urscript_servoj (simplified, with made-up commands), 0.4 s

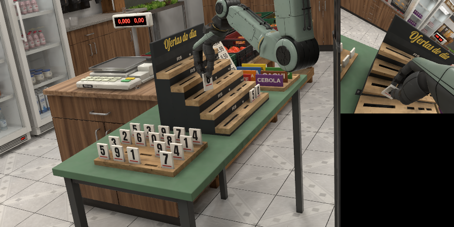R joints 47 -13 129 7 -82 -8, 373 -243 993, -1 5 -100, 80 -59 -4, 3, tips 20 45 149, 31 66 150, 8 68 150, -13 51 67. Torso joints 800. Base. Camera 19 1319 1391, 30 -90 -32, -95 -27 -13
servoj([0.8117, -0.2216, 2.2528, 0.1231, -1.4356, -0.1434])
rq_move(248)
set_thumb([0.020, 0.045, 0.149])
set_index([0.031, 0.066, 0.150])
set_middle([0.008, 0.068, 0.150])
set_ring([-0.013, 0.051, 0.067])
set_torso([0.800])
set_base([0.000, 0.000, 0.0000])

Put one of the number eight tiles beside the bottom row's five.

servoj([1.1426, -0.1978, 2.1539, 0.3870, -1.4549, -0.5994])
rq_move(255)
set_thumb([0.022, 0.058, 0.145])
set_index([0.030, 0.058, 0.148])
set_middle([0.008, 0.063, 0.147])
